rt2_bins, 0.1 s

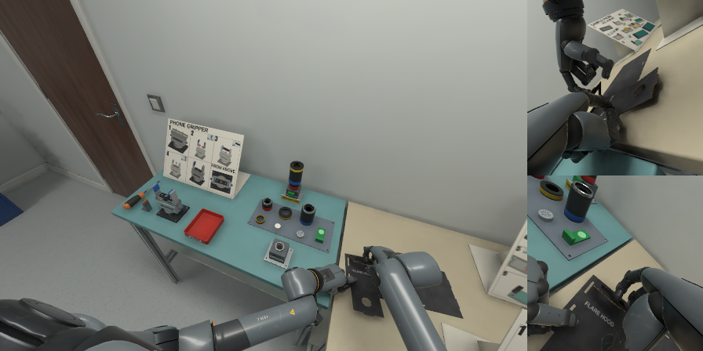R 519 -213 52, -11 -2 -99, 99 13 -11, 32, tips 17 13 110, 27 80 113, 6 44 75, -13 40 67. L 463 -120 -11, 21 -24 -95, -62 72 -33, 0, tips 35 -77 95, 30 -110 120, 6 -40 65, -13 -37 59. Base. Camera 129 26 730, 71 24 -66, 32 -95 0

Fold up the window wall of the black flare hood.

0 124 128 122 128 128 128 167 128 128 128 128 128 128 128 128 128 128 128 128 128 128 128 128 128 128 255 128 128 128 128 128 128 128 128 128 128 128 128 128 128 128
